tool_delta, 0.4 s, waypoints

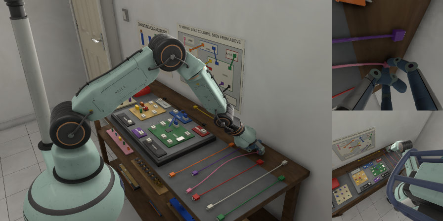R 329 745 930, 61 79 9, 78 -62 11, 18, tips 0 28 101, 11 1 145, -11 1 144. Base. Camera 758, -4 49 87, 100 8 0

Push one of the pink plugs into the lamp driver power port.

R501510486498500501485t500499499i485498493m515498492 B500500500
